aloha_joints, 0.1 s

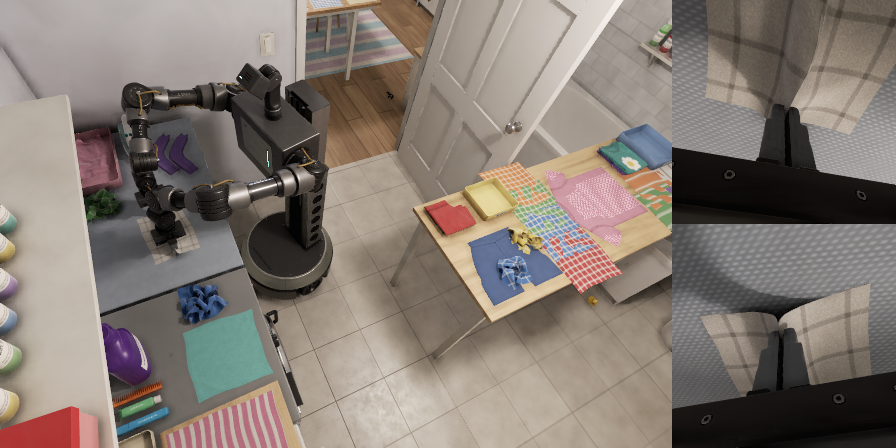R joints 109 13 -122 94 -61 14 88, 555 -135 885, 4 -1 -100, -99 13 -4, 2. L joints 107 2 -123 80 -60 20 72, 582 62 885, 4 -1 -100, -99 13 -4, 2. Torso joints 679. Base. Camera 675 983 2238, -42 -38 -83, -77 64 9
[1.867, 0.027, -2.142, 1.399, -1.047, 0.345, 1.259, 0.02, 1.895, 0.225, -2.134, 1.644, -1.063, 0.238, 1.529, 0.02, 0.679, 0.000, 0.000, 0.000]

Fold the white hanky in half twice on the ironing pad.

[1.930, 0.010, -2.127, 1.387, -1.049, 0.364, 1.192, 0.02, 1.970, 0.255, -2.113, 1.715, -1.097, 0.234, 1.637, 0.02, 0.679, 0.000, 0.000, 0.000]
